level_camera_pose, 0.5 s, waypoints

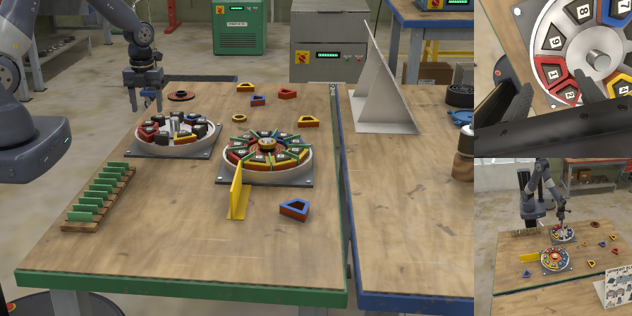R -283 534 1483, 1 100 1, 99 -1 -13, 66. Base. Camera 641, -1 43 90, 100 3 0
R429634621501600501599499487066 B500500500

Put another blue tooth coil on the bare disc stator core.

R429634621500600500599500487066 B519539493
